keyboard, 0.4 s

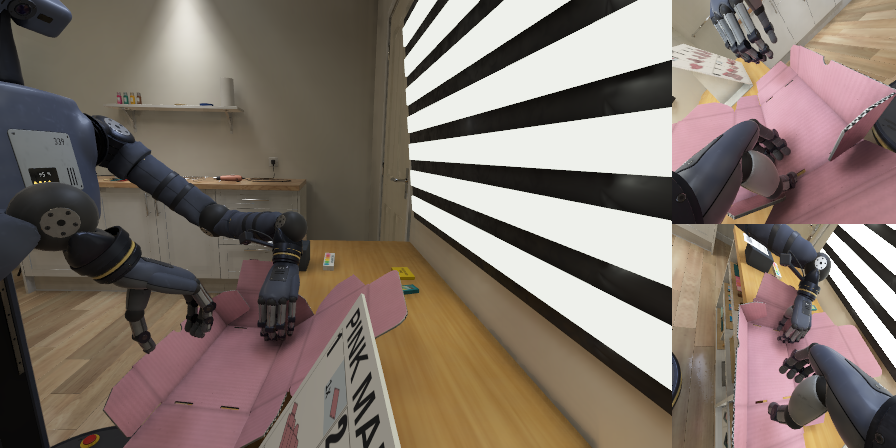R -240 264 417, 2 100 0, 62 -1 78, 45, tips 15 17 124, 21 77 125, 4 77 125, -12 77 122, -27 79 109. L -126 358 590, 0 100 0, 11 0 99, 25, tips 15 -26 125, 21 -67 126, 4 -66 125, -12 -67 122, -28 -70 109. Base. Camera 376, 0 22 98, 100 -2 0

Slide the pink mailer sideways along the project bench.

R> a30 f7 s29 q14 x1 L> s1 x1 index 0 1 0
